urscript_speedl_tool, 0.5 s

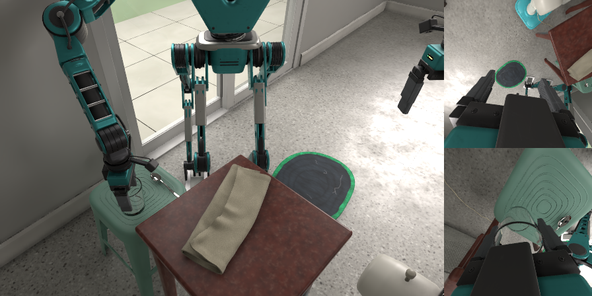R -262 696 559, 0 100 0, -5 0 100, 81. L 432 371 535, 0 100 0, -100 0 -5, 94. Camera 1146, 0 68 73, 100 0 0

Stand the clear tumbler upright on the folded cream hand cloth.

speedl(in_tool([-0.121, 0.008, -0.153, 0.00, 0.00, 0.00]), a=5) # right
rq_move(63) # right
speedl(in_tool([0.000, 0.000, 0.000, 0.00, 0.00, 0.00]), a=5) # left
rq_move(0) # left
